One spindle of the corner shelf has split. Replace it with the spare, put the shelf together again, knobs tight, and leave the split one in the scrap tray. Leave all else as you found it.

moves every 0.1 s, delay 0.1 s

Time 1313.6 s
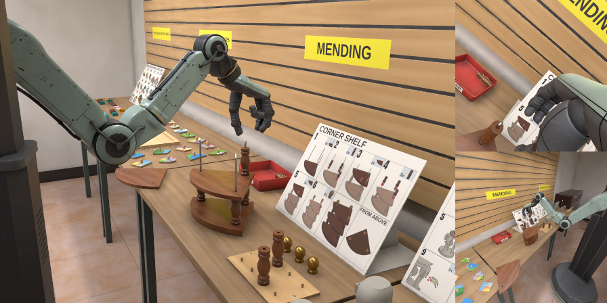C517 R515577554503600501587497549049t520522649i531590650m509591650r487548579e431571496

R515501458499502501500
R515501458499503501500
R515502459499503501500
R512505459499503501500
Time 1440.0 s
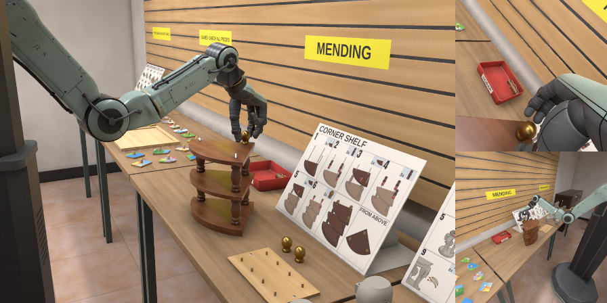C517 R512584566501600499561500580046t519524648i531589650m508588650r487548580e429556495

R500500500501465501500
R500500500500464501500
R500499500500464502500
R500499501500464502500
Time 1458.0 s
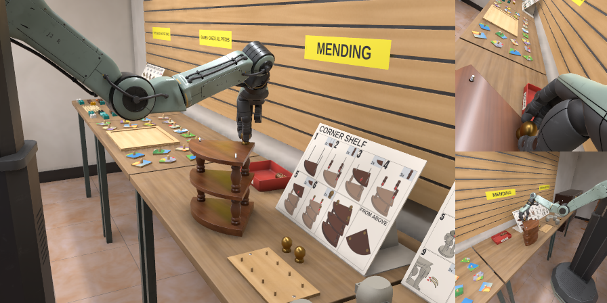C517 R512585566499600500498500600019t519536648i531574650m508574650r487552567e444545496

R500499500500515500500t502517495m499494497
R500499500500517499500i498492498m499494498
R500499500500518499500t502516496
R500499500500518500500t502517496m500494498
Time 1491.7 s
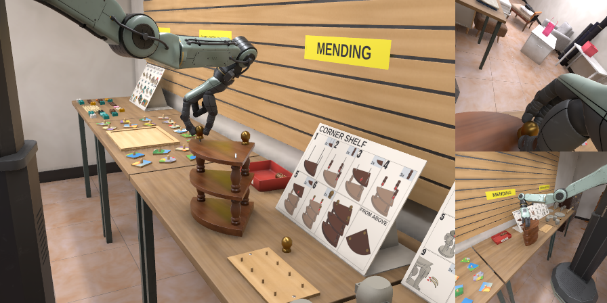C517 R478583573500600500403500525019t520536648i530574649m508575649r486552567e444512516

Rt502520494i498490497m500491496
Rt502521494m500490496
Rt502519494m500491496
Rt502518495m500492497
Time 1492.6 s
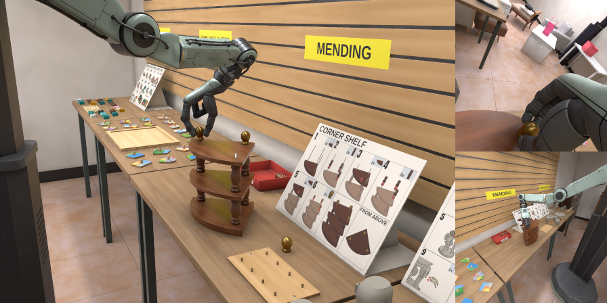C517 R478584573500600500403500525019t520537648i531574649m508575649r486552567e444512516

R500502500
Rt501516496i498492498
Rt501517495
hold
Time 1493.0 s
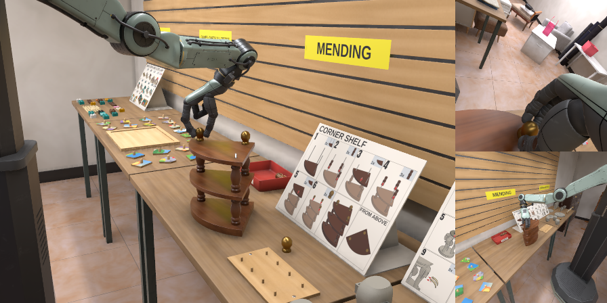C517 R478585573500600500403500525019t520536648i530574650m508575649r486552567e444511516

hold
R500500500500504500500t501515496i499493498m500493498
R500500500500508500500
R500500500500513500500t501514497m500494498
R499501500500517500500t501513497
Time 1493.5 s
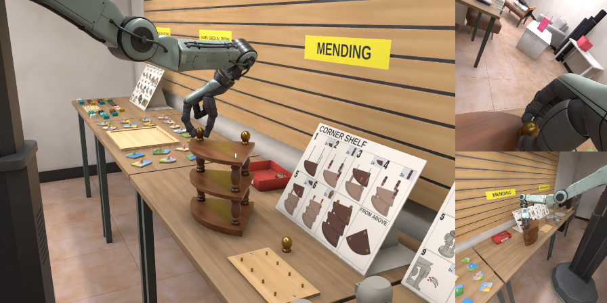C517 R478584573500600500406500534019t520536648i531574650m508575649r486552567e443514514

R499501500500518500500t501512497i498494498
R500501500501518500500t501510497i499495498m500495498
R500501500500518500500t501509498i499496499m500496499
R500501500500518500500t501508498
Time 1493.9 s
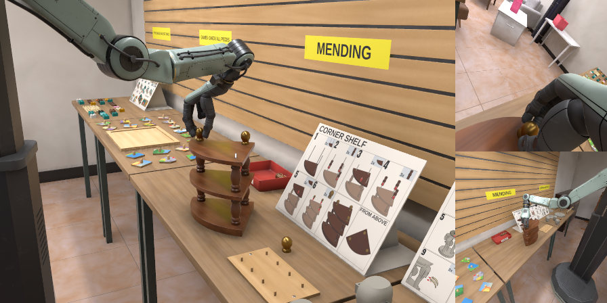C517 R478584573500600500419500558020t519536649i531574649m508576649r486552567e439524508

R499501500500518500500t501510497m500495498
R499501500500519500500i499495498
R499501500500518500500t502509498
R500500500500518500500t502511497
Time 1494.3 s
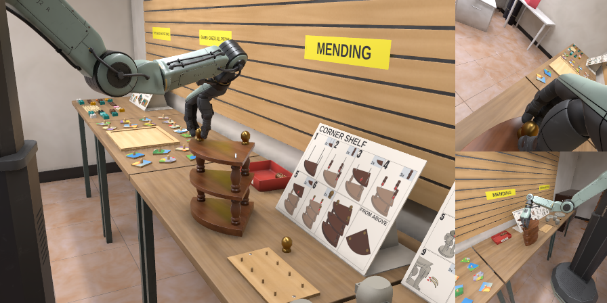C517 R477584573499600500438500579020t519536648i531574649m509576649r486552567e433532502

R500500500500518500500t502516496i499493498m499493497
R499500500501518499500t502518495i498492498m499492497
R499501500501518499500t502518495i498491498
R499501500500518500500
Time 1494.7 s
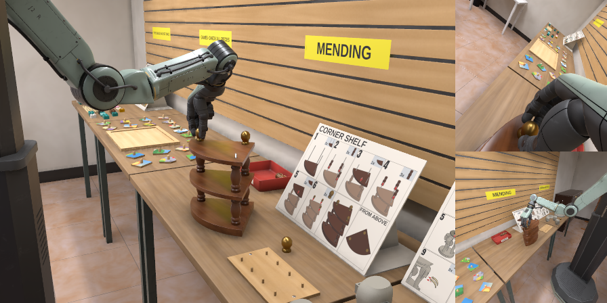C517 R477585573500600500463500593019t520537648i530574649m508575649r486552567e426539496

R500501500500518500500t502516495i499492497
R500501500500518500500t502515496m500493497
R500501500500518500500t502513497i499494498m500494498
R500501500500518500500
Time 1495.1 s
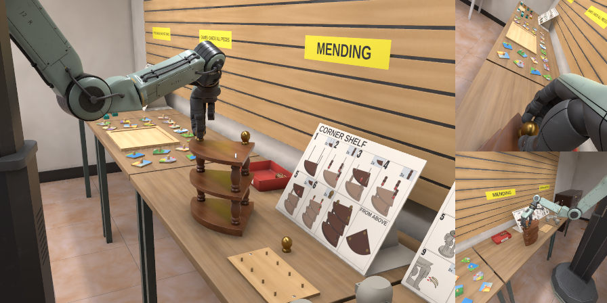C517 R477585573499600500490499600019t519537648i531574649m508575649r486552567e420544492

R500501500500518499500t502514496i498493498
R499501500500518499500
R499501500500518500500t502512497i499493498
R500501500500517500500
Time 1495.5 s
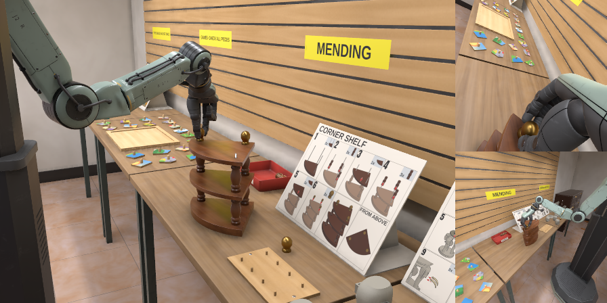C517 R477585573500600501519499598019t519537648i530574650m508576649r486552567e413548489

R500501500499517500500t502512497i499494498
R499501500499518500500
R499501500500518500500t501511497m500494498
R499501500500518499500
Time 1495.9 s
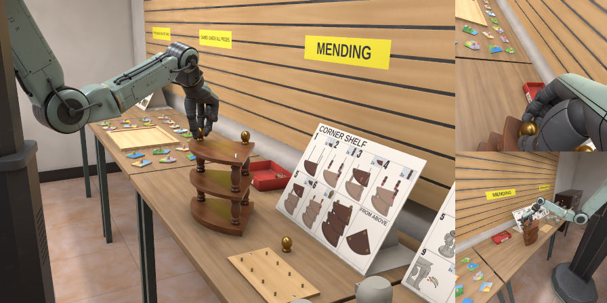C517 R477585573499600500545500589020t520537648i530574649m508576649r486552567e408550488

R499501500500518499500
R499501500500518500500t502512496i499493498
R499501500499518500500
R499501500499518500500t502513496m500493497
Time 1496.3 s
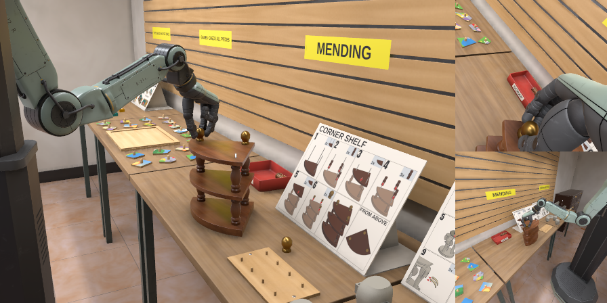C517 R477585573500600501568499573020t520537648i531574649m508576649r486552567e404551487

R500501500500518500500t502517496i498491498m500491497
R499501500500518500500t502520494i498490497m500490496
R499501500499518500500i498490497
R499501500499517500500t502518495m500491497
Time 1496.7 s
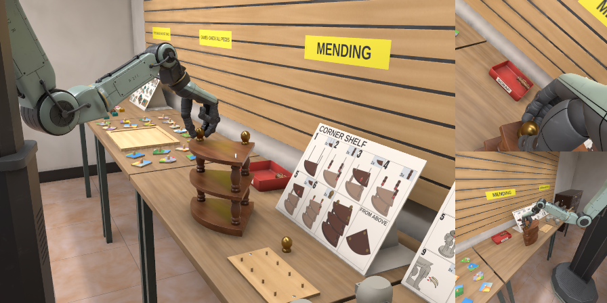C517 R477585573500600501586499551019t520537648i530574650m508575649r486552567e402552489

R500501501499517500500t502515496i499491497m500492497
R500501500499518501500t502514496i499492497m500493497
R499501500500518500500t502513497i499494498
R499501501500518500500t502512497m500494498
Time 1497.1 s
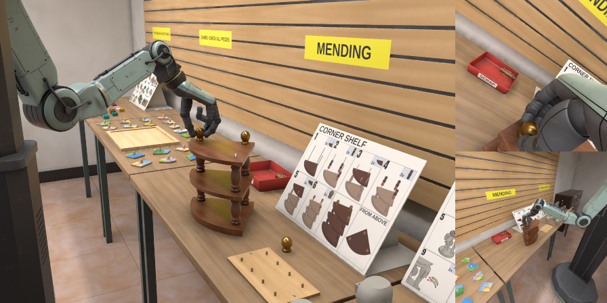C517 R477585573500600501597500526019t520537648i531574649m509575649r486552567e401550493

R499500501499518500500
R499500501499518500500
R499500501500518500500
R499501501500518501500
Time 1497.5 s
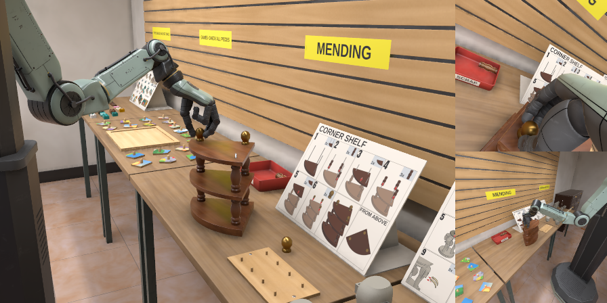C517 R477585574501600501600499498020t520537648i531574650m509576650r486552567e402548498

R499500501499518501500
R500500501499518500500
R500500501500518500500t501511497
R499500500500517500500
